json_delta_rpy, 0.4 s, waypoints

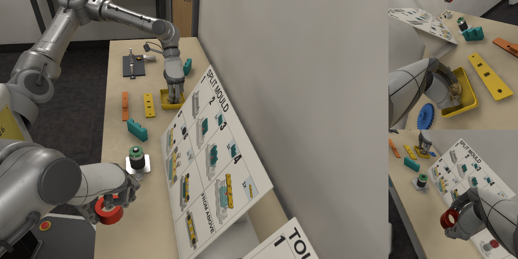R 430 -100 154, 0 -1 -100, 71 71 0, 45, tips 13 18 134, 26 79 136, 7 79 135, -12 47 60. L 467 482 21, 0 0 -100, -37 93 0, 33, tips 14 -24 134, 26 -74 135, 7 -74 135, -11 -46 61. Camera 602 -385 625, -4 75 -66, 100 8 4

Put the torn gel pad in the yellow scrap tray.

{"right": {"position": {"x": -0.5, "y": -0.3, "z": 0.1}, "rotation": {"roll": -0.1, "pitch": 0.0, "yaw": 0.1}, "grip": 0.29, "thumb": {"thumb_x": 0.0, "thumb_y": 22.0, "thumb_z": -4.9}, "index": {"index_x": -1.5, "index_y": -11.9, "index_z": -2.7}, "middle": {"middle_x": -0.5, "middle_y": -10.3, "middle_z": -3.4}, "ring": {"ring_x": 0.5, "ring_y": -0.6, "ring_z": 0.1}}, "left": {"position": {"x": 0.5, "y": -0.5, "z": 0.2}, "grip": 0.35, "thumb": {"thumb_x": -0.3, "thumb_y": 2.5, "thumb_z": 0.2}, "index": {"index_x": 0.0, "index_y": -1.0, "index_z": 0.0}, "middle": {"middle_x": 0.0, "middle_y": -1.0, "middle_z": 0.0}, "ring": {"ring_x": 0.0, "ring_y": 0.0, "ring_z": -0.1}}}
